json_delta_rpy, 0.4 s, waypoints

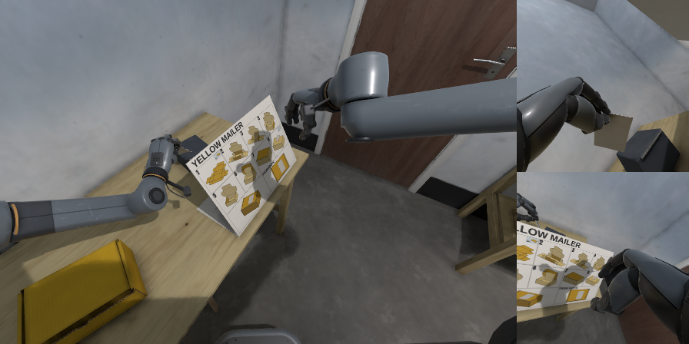R 576 -118 331, 13 5 -99, 93 34 14, 42, tips 17 18 123, 26 76 125, 6 76 124, -15 76 121. L 664 256 194, 85 0 -53, -53 0 -85, 0, tips 16 -41 122, 24 -52 124, 6 -51 124, -13 -48 120. Base. Head -2 49. Camera 128 -2 669, 66 -2 -75, -3 -100 0

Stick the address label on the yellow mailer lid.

{"right": {"position": {"x": 0.2, "y": 1.0, "z": -0.2}, "grip": 0.44, "thumb": {"thumb_x": -0.4, "thumb_y": -0.1, "thumb_z": 0.1}, "index": {"index_x": 0.1, "index_y": 0.4, "index_z": 0.1}, "middle": {"middle_x": 0.0, "middle_y": 0.0, "middle_z": 0.3}, "ring": {"ring_x": -0.2, "ring_y": -0.2, "ring_z": 0.0}}, "left": {"position": {"x": -0.7, "y": 0.9, "z": 0.1}, "thumb": {"thumb_x": 3.9, "thumb_y": -21.4, "thumb_z": -9.4}, "index": {"index_x": -1.0, "index_y": 15.2, "index_z": -7.1}, "middle": {"middle_x": 0.0, "middle_y": 6.9, "middle_z": -3.2}, "ring": {"ring_x": 0.0, "ring_y": 1.9, "ring_z": -1.0}}, "base": {"forward": 0.0, "left": 0.0, "turn_left": 3.8}, "head": {"pan": 0.1, "tilt": 0.0}}
